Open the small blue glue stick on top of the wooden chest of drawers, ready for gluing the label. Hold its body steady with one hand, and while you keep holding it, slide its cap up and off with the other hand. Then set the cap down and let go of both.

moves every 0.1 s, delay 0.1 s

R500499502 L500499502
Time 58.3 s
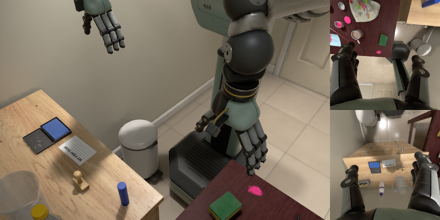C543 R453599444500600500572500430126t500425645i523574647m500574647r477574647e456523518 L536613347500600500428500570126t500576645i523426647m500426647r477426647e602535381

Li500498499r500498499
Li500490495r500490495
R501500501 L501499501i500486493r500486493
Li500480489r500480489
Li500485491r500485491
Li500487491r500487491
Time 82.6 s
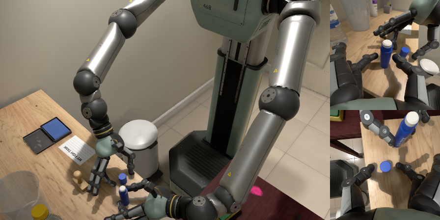C543 R467682373531582453426490434049t500466645i523602629m500533646r477602629e467603476 L473678353412530536538500593034t500527645i523407637m500476646r477407637e577615384

Lt500504500i500492494m500496500r500492494
Lt500507500m500492500
Lt500507500i500498498r500498498
hold
Lt500503500i500499499r500499499
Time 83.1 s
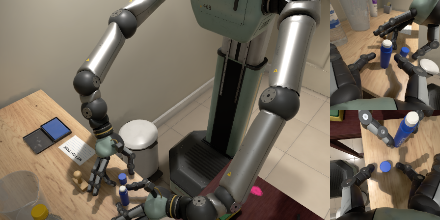C543 R467682373531582453426490434050t500466645i523602629m500533646r477602629e467603476 L473678353412530536538500593045t500532645i523398629m500469646r477398629e577615384

Li500498498r500498498
hold
Li500496497r500496497
hold
Li500497497r500497497
Li500499499r500499499
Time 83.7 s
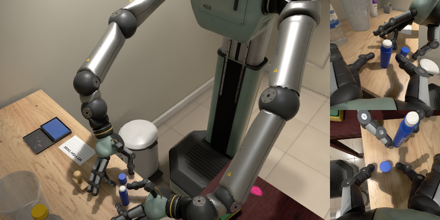C543 R467682373531582453426490434050t500466645i523602629m500533646r477602629e467603476 L473678353412530536538500593049t500534645i523398630m500467646r477398630e577615384

R501497503 L502497502
R501493503 L504497501
R501489503 L506496501
R500486504e495492501 L507495501
R500484504 L509493499
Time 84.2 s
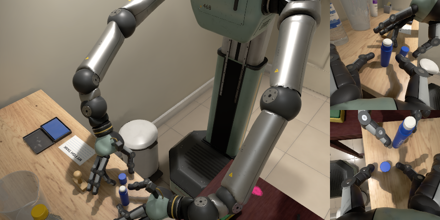C543 R467680373531582453426490434050t500466645i523602629m500533646r477602629e466602477 L474678352412531536538500593049t500534645i523397629m500467646r477397629e578614384

R500481504 L511493498
R501479505t500497500m500503500 L512493498t500503500m500497500
R500477506 L513492498
R500476507t500496500m500503500 L515491498t500504500m500497500
R500476508t500494500m500505500 L515491498t500506500m500494500
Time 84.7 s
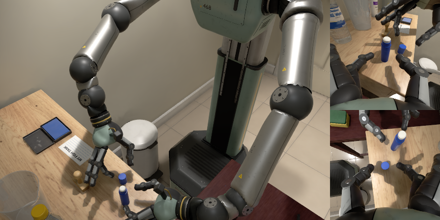C543 R467669374531582453426490434054t500464645i523602629m500535646r477602629e459598482 L480675349412530536538500593053t500536645i523397629m500465646r477397629e585609379

R500476510t500497500m500503500 L516490496t500503500m500497500
R499475511t500495500m500505500 L516489496t500505500m500495500
R498475512t500498500m500502500 L516489497t500502500m500498500
R498477514t500495500m500505500 L516488497t500505500m500495500
R497478515t500497500m500502500 L515488497t500503500m500498500
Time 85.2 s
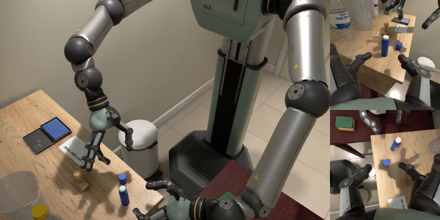C543 R466656379531582452426490434064t500459645i523602629m500540646r477602629e453594488 L489670346412530536537500593064t500541645i523397629m500460646r477397629e591603375

R497479516t500494500m500505500e490490511 L515488497t500506500m500495500
R498480516t500498500m500502500 L514489497t500502500m500498500
R498482517t500495500m500505500 L513488497t500505500m500495500
R498484517t500498500m500502500 L512489497t500502500m500498500
R497485516t500495500m500505500 L510489498t500505500m500495500
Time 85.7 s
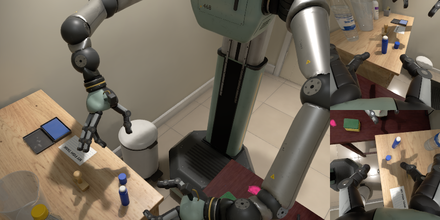C543 R465647386531582452426490434072t500454645i523602629m500544646r477602629e448591494 L496665344412530536537500593072t500546645i523397629m500456646r477397629e596598373

R497487516t500498500m500502500 L510491498t500502500m500498500
R498488514t500495500m500505500e494493509 L509491499t500505500m500495500
R499491512t500492500m500507500e495492508 L507492499t500508500m500493500
R498493509t500490500m500510500e496491506 L505493499t500510500m500490500
R499496506t500487500m500511500 L503496501t500513500m500489500
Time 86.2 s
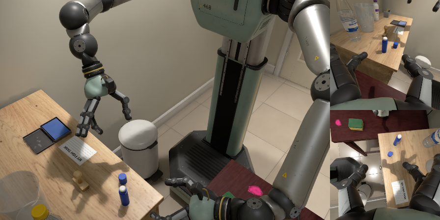C543 R464640393531582452426490434084t500448645i523602629m500551647r477602629e444589501 L501661341412530536538500593084t500551645i523397629m500449647r477397629e600594372

Rt500488500m500511500 Lt500512500m500489500
Rt500488500m500511500 L501498502t500512500m500489500
Rt500488500m500511500 Lt500512500m500489500
Rt500489500m500510500 Lt500510500m500490500
Rt500493500
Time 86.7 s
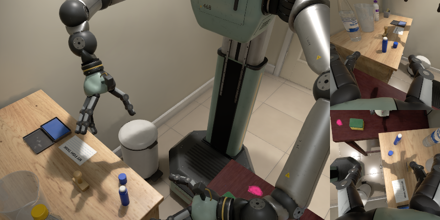C543 R463639394531582453426490434119t500431645i523602629m500568647r477602629e443587502 L501660341412530536538500593119t500569645i523397629m500432647r477397629e601594372

Rm500502500 Lt500504500
hold
hold
hold
hold
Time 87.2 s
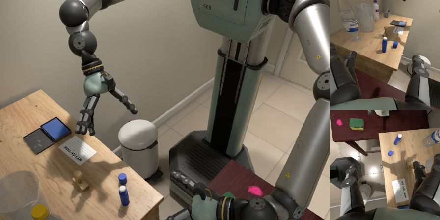C543 R463639394531582453426490434126t500424645i523602629m500574647r477602629e443587502 L501660341412530536538500593126t500576645i523397629m500426647r477397629e601594372

hold
hold
hold
hold
hold
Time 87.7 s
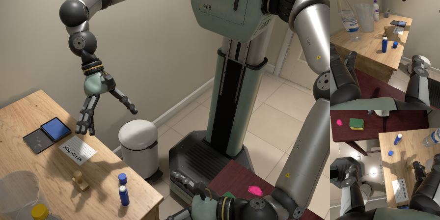C543 R463639394531582453426490434126t500424645i523602629m500574647r477602629e443587502 L501660341412530536538500593126t500576645i523397629m500426647r477397629e601594372

hold
hold
hold
hold
hold
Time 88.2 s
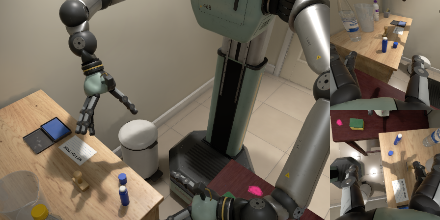C543 R463639394531582453426490434126t500424645i523602629m500574647r477602629e443587502 L501660341412530536538500593126t500576645i523397629m500426647r477397629e601594372

done
